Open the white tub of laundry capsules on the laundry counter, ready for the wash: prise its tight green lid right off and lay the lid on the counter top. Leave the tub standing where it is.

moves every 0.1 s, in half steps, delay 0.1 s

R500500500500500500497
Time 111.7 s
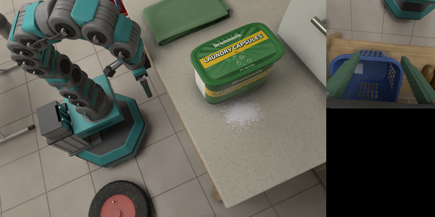C565 R456674349500600500460500592080e397602358

R501496498502502499500
R499488496507506496491
R500480494515510492500
R498472493522514488493
R498466491525516485500
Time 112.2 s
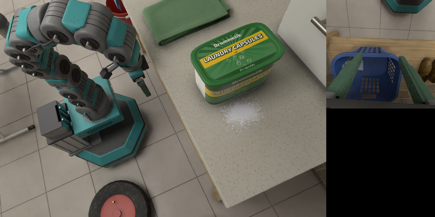C565 R456670347506599511467492594064e393602352

R500462487526518483493
R499460483526520483500
R499458483525518485493
R501458484527518485500
R505460485527518485493
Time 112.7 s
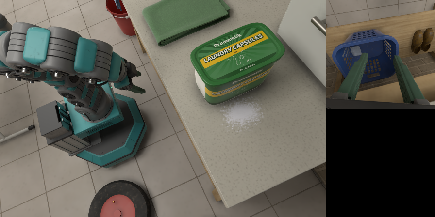C565 R456659343525591532481472594050e381605337

R506460485527518485500
R505458483527518485493
R507458483527518485500
R509458482527518485493
R512454481527518485500
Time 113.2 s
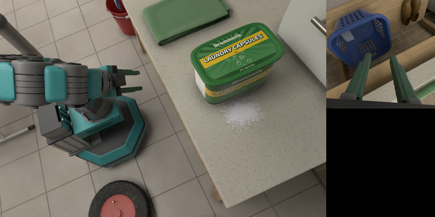C565 R458647338545575548491450586029e372610326

R513450479527518485493
R513450479527518485500
R514452479529518486492
R517452478529518486500
R518452476529518486494
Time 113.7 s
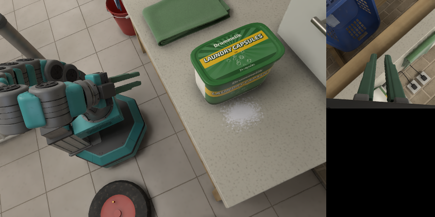C565 R461633332563553557496429570015e367616318

R518450476529516488500
R521450477529516488493
R525452478529518486500
R524454476529518486500
R525454472531518486500
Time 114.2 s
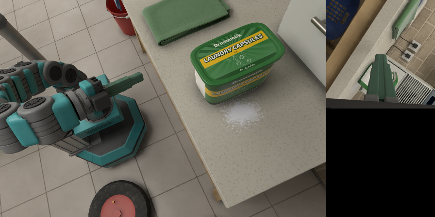C565 R467619325577528557496412548000e364622313

R527458472531516488500
R531462472531516488500
R538470471531516488500
R540474470531516488500
R543478469533516489500
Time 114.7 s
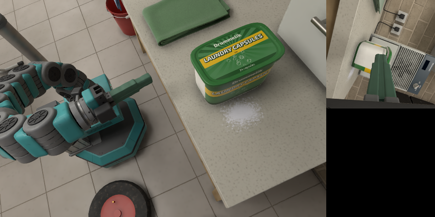C565 R476610316587503550491403521000e365629309

R545482474533516489500e513526491
R549488477531514488500e515520498
R542494479526512491500
R528498481518510495500
R515500492511506497500
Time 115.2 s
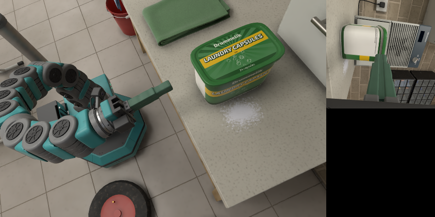C565 R488607309591484538484401497000e370634307

R506500500
hold
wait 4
R501498502
hold
R501498502
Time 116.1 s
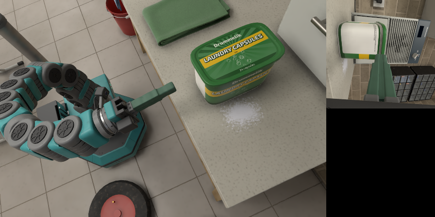C565 R488606309591483537483402495000e370635307

hold
hold
R516500511e510488507
R530500517e524482511
R543502523500498500500e536486506
R548500527
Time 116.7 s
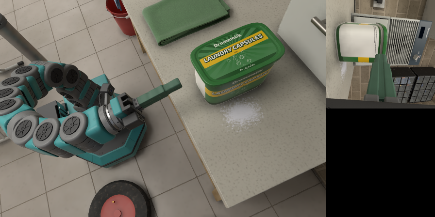C565 R494606312591483538483402494000e374632308

R540500520
R528500512
R518500509
R512500510500500500516
hold
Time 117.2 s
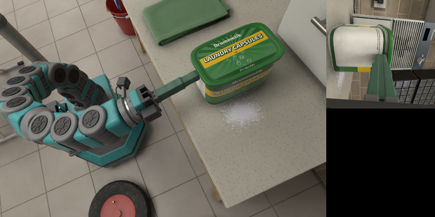C565 R502607316591483538484402494000e381632309

R501500502
hold
hold
hold
hold
hold
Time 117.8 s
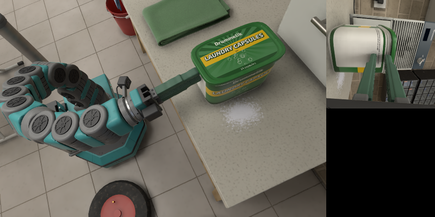C565 R502607316591483538483402494016e381632309

R496500499
R488498497498500501507
R489486495495500511500
R494476498491500522510
R505478504491500522500
R512486508494500515500
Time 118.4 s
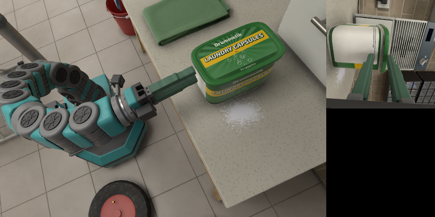C565 R499603315592494538494400499026e382621314

R515494506496500507500
R512498508
R507498504
hold
R501498502500500500474
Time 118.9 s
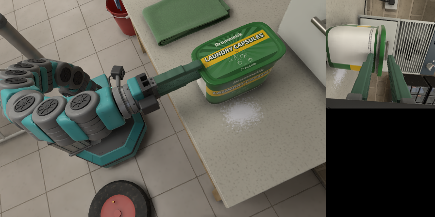C565 R502602316592500538500400502026e385618316

hold
hold
hold
hold
hold
hold
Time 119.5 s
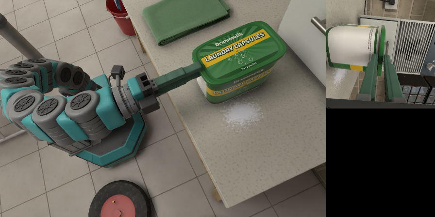C565 R502602316592500538500400502009e385618316

hold
R502498501
R502490501
R501480502
R501472502
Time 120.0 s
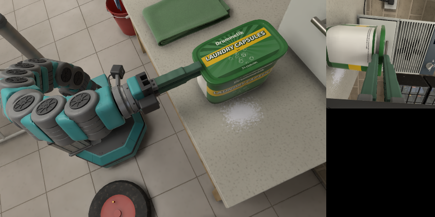C565 R502600316592500538500400502009e385617316

R502470501
R501484502
hold
hold
hold
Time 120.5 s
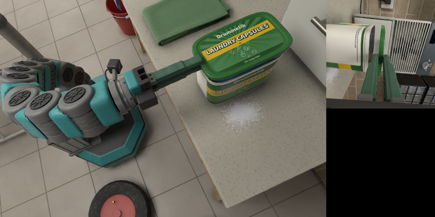C565 R503596316592500538500400502009e387616317

hold
R500500500
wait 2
R499500502
hold
R501500498
R506500487
R512500468
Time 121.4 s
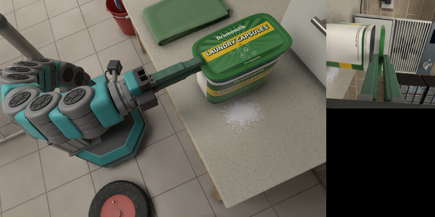C565 R503597314592500539500400502009e388616316

R519498441
R523496421
R524498426
R521498442
R519498449
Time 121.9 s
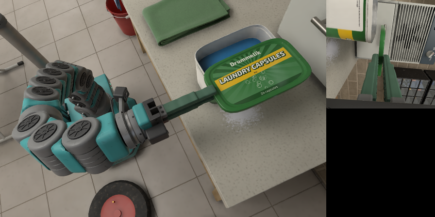C565 R508597296592501539501400502008e404622307

R520504447e562536466
R521514444e551538455
R518524439500500500500e544542444
R516546440499500502500e531544444
R514568439499500502500e521550450
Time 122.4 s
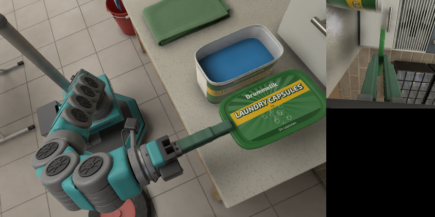C565 R514604279592502538502400502008e418633294

R511578447498500506500
R509576457495500509500
R507568477494500513500
R504554493492500519500e505504489
R499532502490500520500e499484489
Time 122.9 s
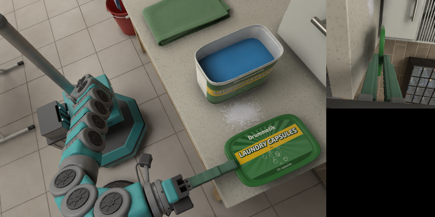C565 R516623269592513538512401506008e422642287

R498520501490500520514e503488482
R499512504494500515507
hold
R499502502499500504500
hold
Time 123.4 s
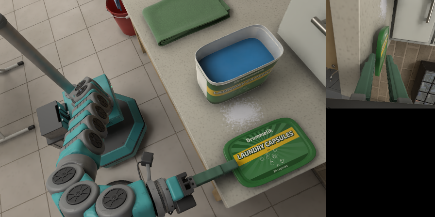C565 R516626269590524537521403510016e422641285

hold
R499498504
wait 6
R499496504
hold
hold
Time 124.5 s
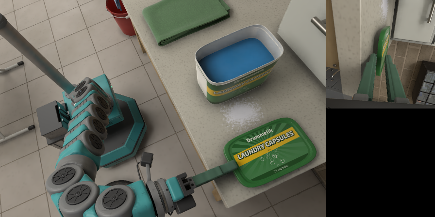C565 R516626270590524537522403511016e422640285

hold
R488498499e488494499
R473496492501500498508e471484500
R456484485502500492500e451474498
R443470481506500487540e443480494
R433450478508500481540e448496487
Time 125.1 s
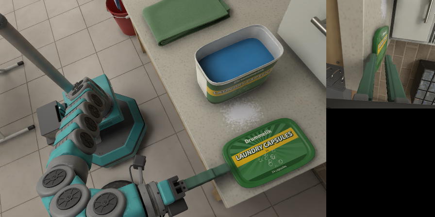C565 R509624267590520538518402509024e412635285

R436444477508500479540e460512480
R451452481507500483540e474516482
R468468488505500489534e486512485
R487486496e495508490
R496496501e500504494
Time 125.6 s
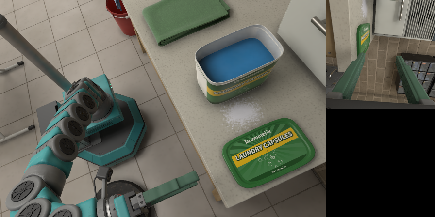C565 R496612262592504538503400503069e405637281

Re503504497
hold
hold
hold
R499498502
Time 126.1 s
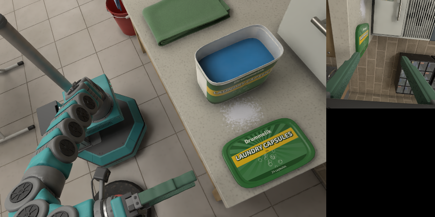C565 R496612262592504538503400503080e405638281

hold
hold
hold
hold
hold
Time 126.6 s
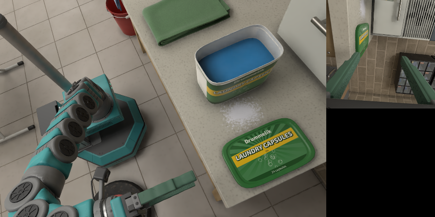C565 R496612262592504538503400503080e405638281

done
